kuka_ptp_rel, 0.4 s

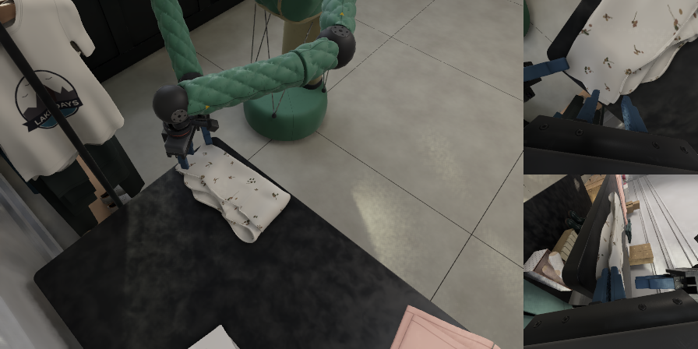R joints 105 -6 -129 73 135 20 76, 918 401 857, 49 84 -23, 11 20 97, 4. L joints 92 38 -85 55 88 -96 -39, 1018 431 901, 0 0 -100, 84 54 0, 40. Torso joints 497. Camera 1302 955 1680, -41 -36 -84, -68 74 2

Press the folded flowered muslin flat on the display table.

R: GRIP(0.0)
L: PTP_REL {A1 -0.44, A2 2.28, A3 0.82, A4 4.35, A5 -0.19, A6 -0.47, A7 -13.50}
L: GRIP(37.1)
